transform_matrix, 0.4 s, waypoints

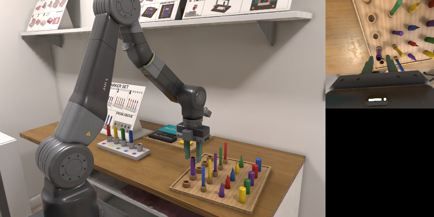R 473 -135 98, 0 0 -100, 0 -100 0, 36. Base. Camera -267 -615 529, 74 61 -27, 63 -78 -4
matrix: 1.000 0.003 -0.003 0.473 0.003 -1.000 0.002 -0.135 -0.003 -0.002 -1.000 0.098; gripper: 0.036
base: 0.000 0.000 0.000

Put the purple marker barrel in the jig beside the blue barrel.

matrix: 1.000 0.003 -0.001 0.474 0.003 -1.000 -0.001 -0.135 -0.001 0.001 -1.000 0.069
